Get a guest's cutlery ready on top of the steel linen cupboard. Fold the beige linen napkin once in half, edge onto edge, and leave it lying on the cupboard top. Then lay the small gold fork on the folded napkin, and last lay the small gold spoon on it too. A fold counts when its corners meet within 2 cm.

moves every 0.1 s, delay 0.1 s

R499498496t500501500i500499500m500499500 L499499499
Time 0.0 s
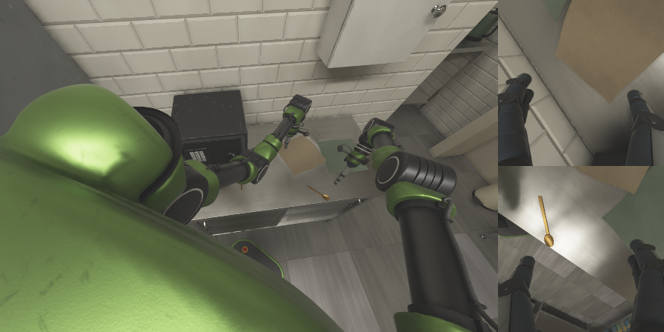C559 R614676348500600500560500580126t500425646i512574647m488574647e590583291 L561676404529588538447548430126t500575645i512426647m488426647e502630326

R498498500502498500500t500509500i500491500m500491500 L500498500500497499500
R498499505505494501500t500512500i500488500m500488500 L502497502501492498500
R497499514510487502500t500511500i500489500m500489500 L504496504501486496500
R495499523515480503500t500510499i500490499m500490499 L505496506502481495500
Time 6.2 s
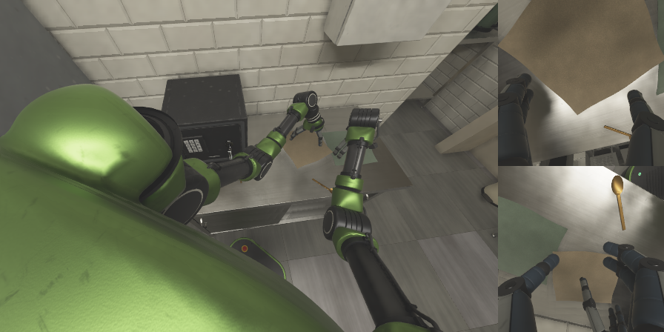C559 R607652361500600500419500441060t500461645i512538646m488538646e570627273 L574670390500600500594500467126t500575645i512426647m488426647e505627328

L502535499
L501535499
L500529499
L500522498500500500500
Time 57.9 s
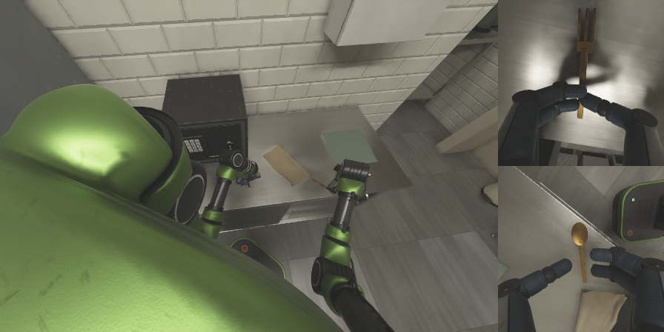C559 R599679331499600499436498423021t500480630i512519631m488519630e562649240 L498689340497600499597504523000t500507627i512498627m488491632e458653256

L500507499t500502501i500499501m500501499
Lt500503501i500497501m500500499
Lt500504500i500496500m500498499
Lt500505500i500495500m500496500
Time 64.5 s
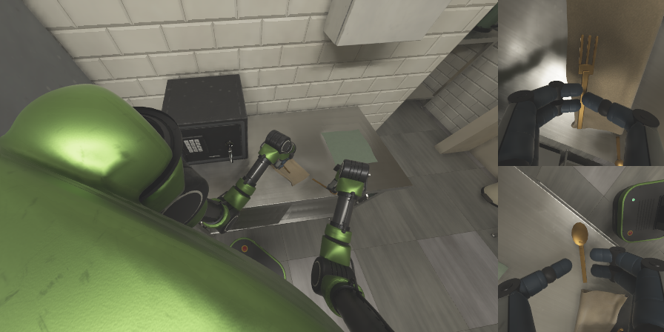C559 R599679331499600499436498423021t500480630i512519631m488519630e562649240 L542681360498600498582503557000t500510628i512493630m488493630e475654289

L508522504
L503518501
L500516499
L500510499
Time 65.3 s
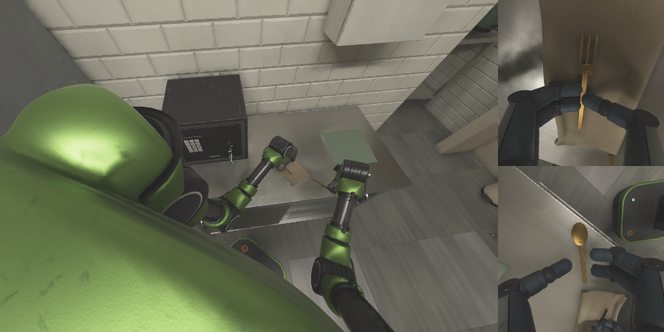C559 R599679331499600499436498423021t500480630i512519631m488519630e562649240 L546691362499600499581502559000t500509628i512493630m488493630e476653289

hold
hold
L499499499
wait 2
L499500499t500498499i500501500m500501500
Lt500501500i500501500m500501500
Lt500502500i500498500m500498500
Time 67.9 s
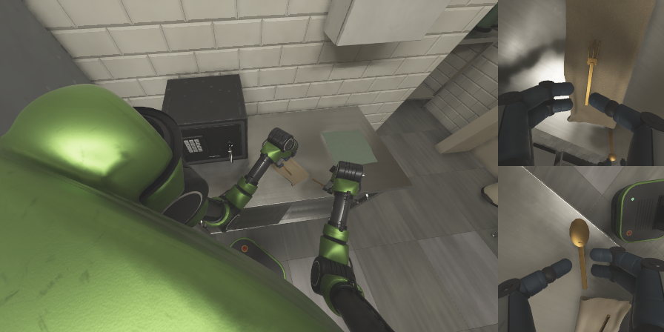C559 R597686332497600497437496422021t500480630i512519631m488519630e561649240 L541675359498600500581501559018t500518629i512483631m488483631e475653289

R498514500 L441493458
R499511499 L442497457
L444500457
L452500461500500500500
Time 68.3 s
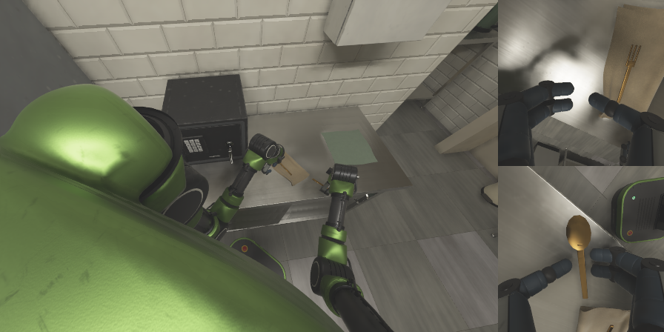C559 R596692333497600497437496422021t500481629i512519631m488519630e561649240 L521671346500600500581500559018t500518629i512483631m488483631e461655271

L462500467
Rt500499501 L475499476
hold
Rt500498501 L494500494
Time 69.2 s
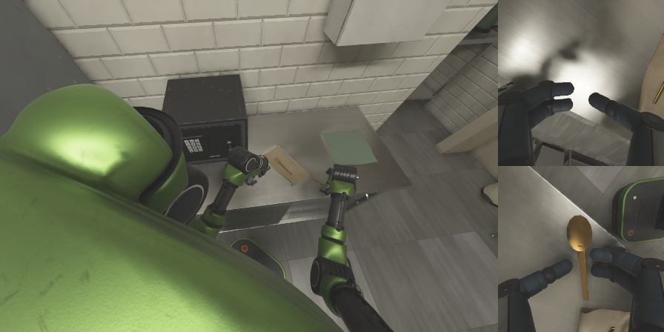C559 R597692334497600497437496422020t500481629i512519631m488519630e561649240 L509671335500600500581500559018t500518629i512483631m488483631e453653259

Rt500504501i500495500
Rt500504501i500495500m500495500
Rt500504501i500495500m500495500
Rt500504501i500495500m500495500
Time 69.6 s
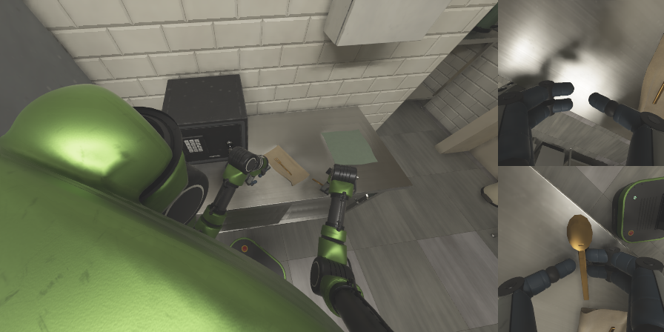C559 R597692334497600497437496422009t500486629i512512631m488513630e561649240 L509671335500600500581500559018t500518629i512483631m488483631e453653259

Rt500504501i500495500m500495500
Rt500504501i500495500m500495500
Rt500504501i500498500m500495500
Rt500500499i500499499m500499499
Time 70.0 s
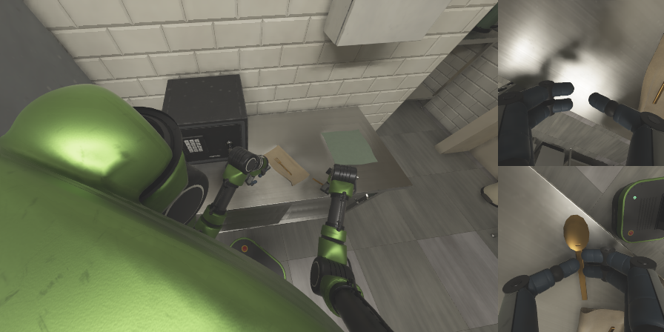C559 R596692334497600497437496422001t500490629i512509631m488509631e561649240 L509671335500600500581500559018t500518629i512483631m488483631e453653259

Rt500502498i500498498m500498498
hold
Rt500503499i500497499m500497499
hold
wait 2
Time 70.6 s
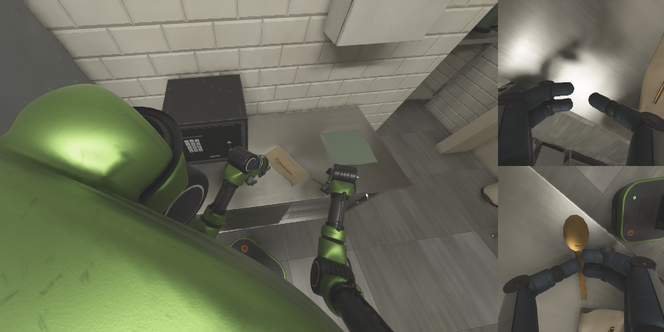C559 R596692334497600497437496422000t500491628i512508630m488508631e562649240 L509671335500600500581500559018t500518629i512483631m488483631e453653259

hold
R500499498
R500496498
R500492499
R500489499
R500486499
R500484499
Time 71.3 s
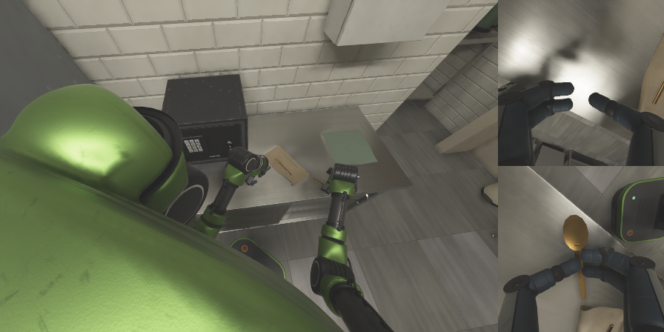C559 R596690333497600497437496422000t500491629i512508630m488508631e561649240 L509671335500600500581500559018t500518629i512483631m488483631e453653259

R500483499
R500482499
hold
R499492499
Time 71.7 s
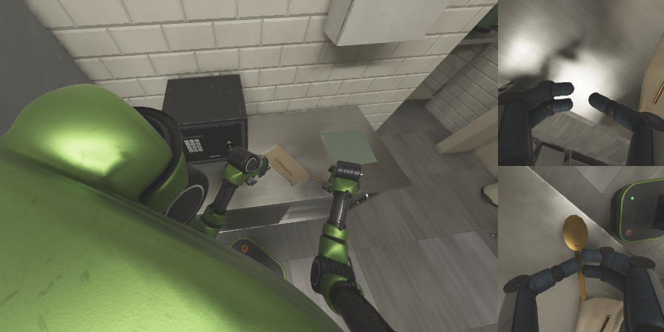C559 R597684333497600497437496422000t500491629i512508630m488508631e562649241 L509671335500600500581500559018t500518629i512483631m488483631e453653259

hold
hold
hold
hold
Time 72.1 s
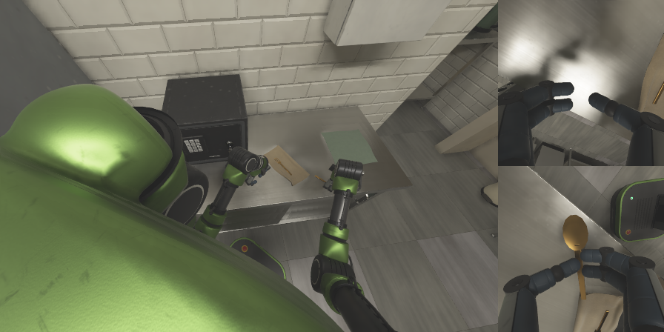C559 R596683333497600497437496422000t500491629i512508630m488508631e562649242 L509671335500600500581500559018t500518629i512483631m488483631e453653259

R494495505500501500500
R486491511
R475487520500504500500t500504498
R467486526499507500500
R460488532500509500500
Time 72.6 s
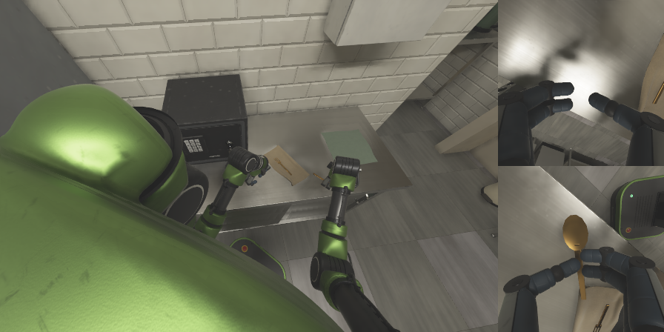C559 R593681336497600497436495423000t500491629i512508630m488508631e561648244 L509671335500600500581500559018t500518629i512483631m488483631e453653259

R457491535499510500500
R456495536500510500500
R456497536500510500500
R456498535500510500500
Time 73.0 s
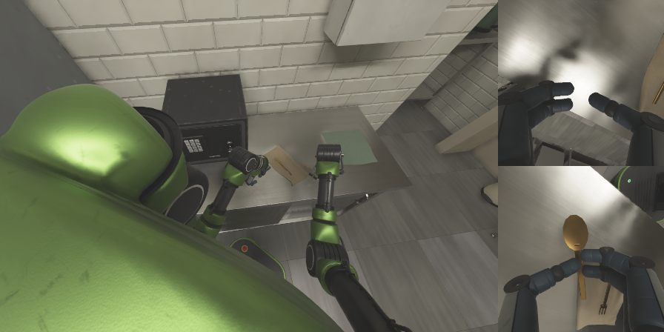C559 R580678347496600496428495430000t500491629i512508630m488508631e558643254 L509671335500600500581500559018t500518629i512483631m488483631e453653259

R455499535500509500500
R456502535500509500500
R457507534500509500500
R464515529
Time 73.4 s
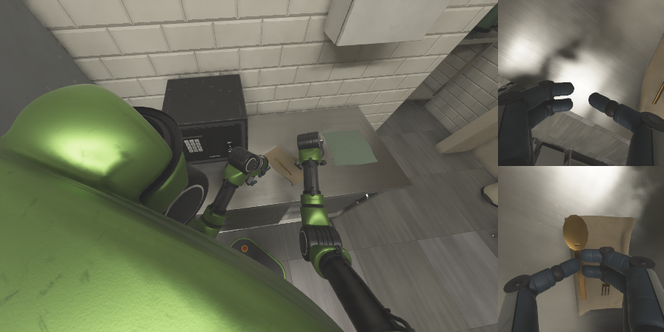C559 R564679360496600496421495440000t500491629i512508630m488508631e551635268 L509671335500600500581500559018t500518629i512483631m488483631e453653259

R473522521
R484524512
R491521505
R497517501
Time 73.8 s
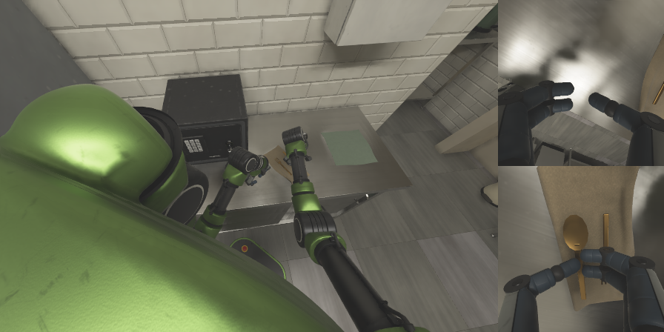C559 R556686367496600496418494443000t500491629i512508630m488508631e548630273 L509671335500600500581500559018t500518629i512483631m488483631e453653259

R499515499
R500510499
hold
R500501499
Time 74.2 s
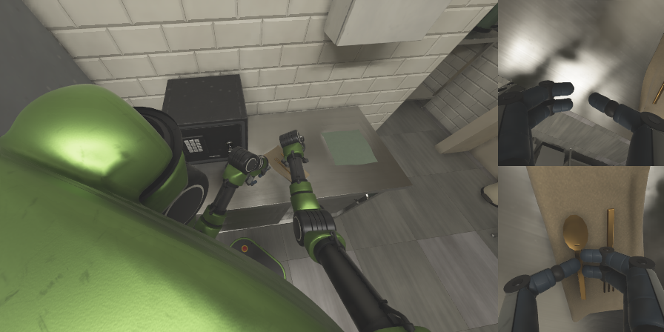C559 R555690368496600496418495443000t500491629i512508630m488508631e548629273 L509671335500600500581500559018t500518629i512483631m488483631e453653259

hold
hold
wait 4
Rt500502499i500499500m500499500
Rt500499500i500499500m500499500
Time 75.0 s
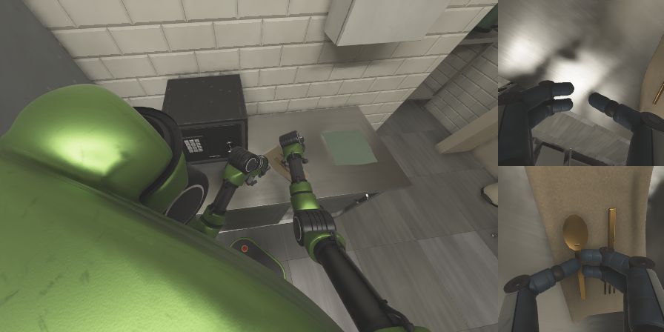C559 R555691368496600496418495443000t500491629i512508630m488508631e548629273 L509671335500600500581500559018t500518629i512483631m488483631e453653259

Rt500498500i500502500m500502500
Rt500497500i500503500m500503500
Rt500494500i500507500m500508500
Rt500493500i500508500m500508500
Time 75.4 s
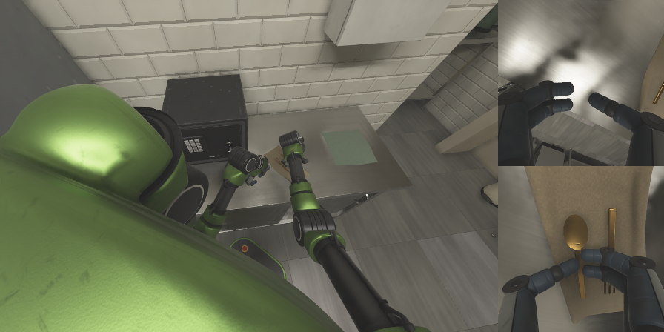C559 R555691368496600496418495443002t500489629i512509631m488509631e548629273 L509671335500600500581500559018t500518629i512483631m488483631e453653259

R500499498i500506500
hold
hold
hold
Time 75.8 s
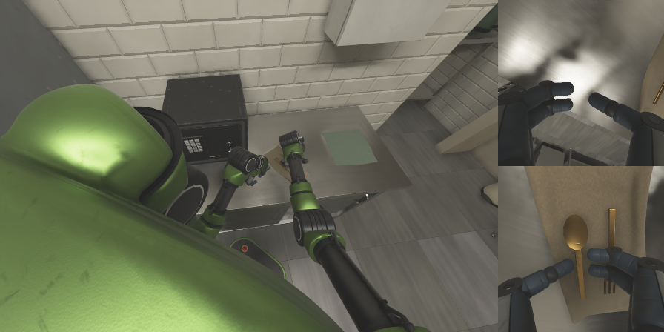C559 R555691368496600496418495443017t500482629i512516631m488517631e548630273 L509671335500600500581500559018t500518629i512483631m488483631e453653259

R501497499
R501493498501501500500
R501487499
R500480498
R500476499
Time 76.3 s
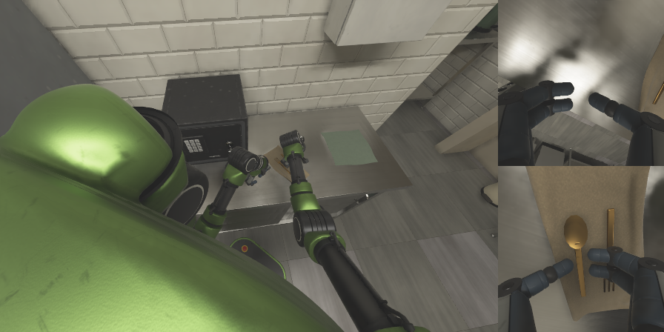C559 R555689367496600497418495443017t500482629i512516631m488517631e548630273 L509671335500600500581500559018t500518629i512483631m488483631e453653259

R500474499
R501469496501499500500
R503460491
R506455480501499499500
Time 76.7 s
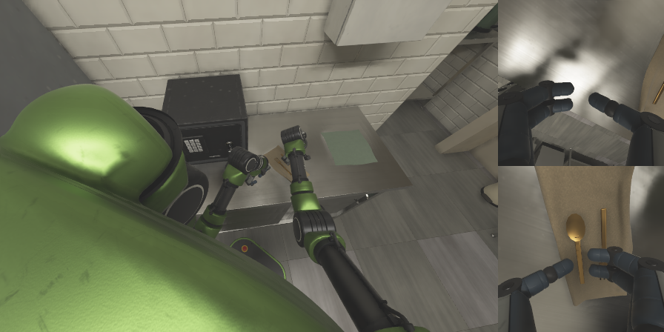C559 R555681368496600497418495443017t500482629i512516631m488517631e548630273 L509671335500600500581500559018t500518629i512483631m488483631e453653259

R510454468
R514460456t500492500i500509500m500508500
R518467448501500499500t500483502i500517502m500517502
R520473443t500480509i500520508m500520508
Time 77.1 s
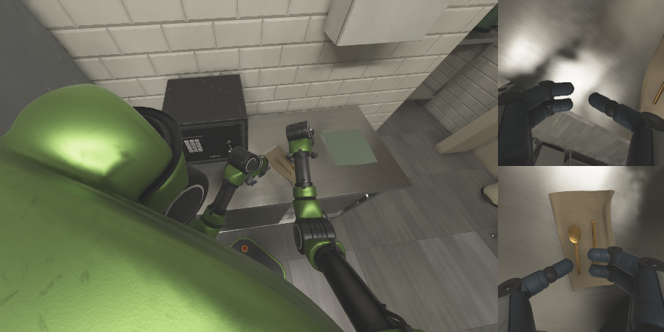C559 R559666358497600499418497443024t500479629i512520631m488520631e550637264 L509671335500600500581500559018t500518629i512483631m488483631e453653259

R520476440500499498500t500485508
R519478441500499498500i500508505
R519480443
R516483450
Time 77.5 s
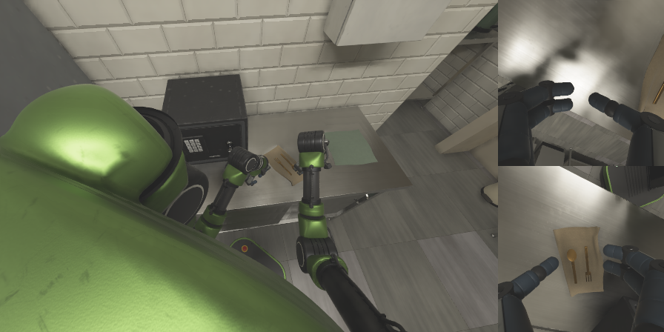C559 R565658340499600501419499442059t500461637i512537638m488537639e552645252 L509671335500600500581500559018t500518629i512483631m488483631e453653259

R513486460500500499500
R509490473
R505495485
R502498493
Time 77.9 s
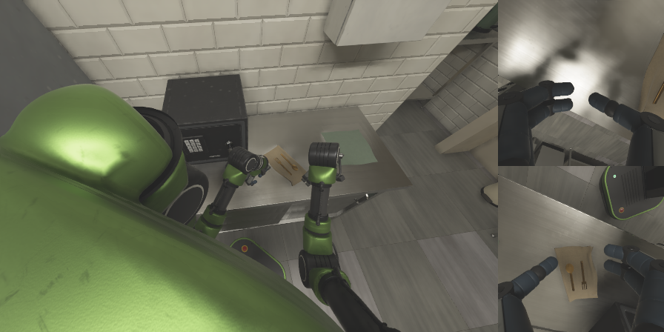C559 R569654328499600501419500442060t500461638i512537639m488538639e553648246 L509671335500600500581500559018t500518629i512483631m488483631e453653259

hold
hold
hold
hold
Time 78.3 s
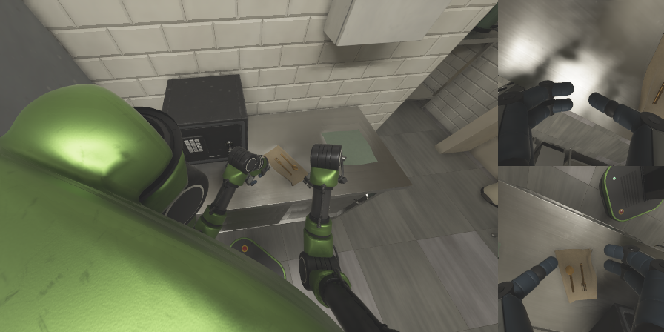C559 R569654327500600501419500442060t500461638i512537639m488538639e553648246 L509671335500600500581500559018t500518629i512483631m488483631e453653259

hold
hold
hold
hold
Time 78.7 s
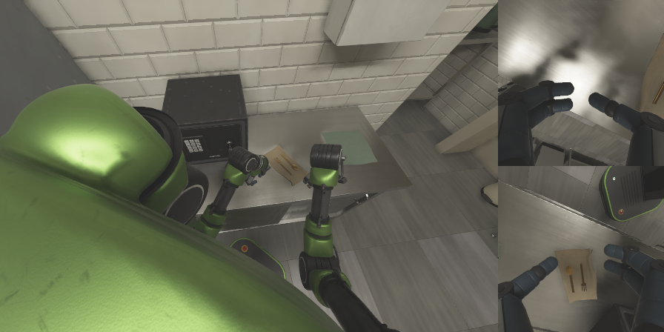C559 R569654327500600501419500442060t500461638i512537639m488538639e553648246 L509671335500600500581500559018t500518629i512483631m488483631e453653259

hold
hold
hold
hold
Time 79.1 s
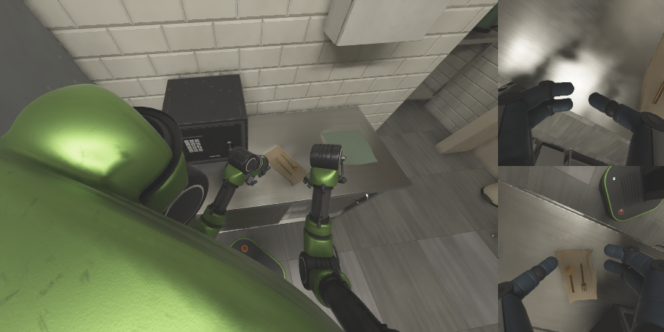C559 R569654327500600501419500442060t500461638i512537639m488538639e553648246 L509671335500600500581500559018t500518629i512483631m488483631e453653259

done
